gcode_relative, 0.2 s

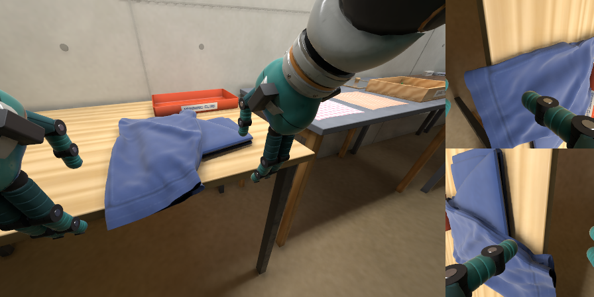R 429 -163 123, 64 7 -77, -76 -8 -64, 68, tips 0 -11 145, 12 75 146, -12 75 146. L 428 102 120, 64 -6 -77, 76 -8 64, 70, tips 0 10 146, 12 -76 146, -12 -76 146. Base. Head -20 32. Camera 192 -31 263, 80 -29 -53, -34 -94 0

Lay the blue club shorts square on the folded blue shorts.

T1 G91 G1 X0.3 Y11.3 Z-1.5 A-0.1 B-0.2 C0.0 S69.6
T2 G91 G1 X1.6 Y-4.3 Z-4.4 A-0.1 B-0.2 C0.0 S69.4
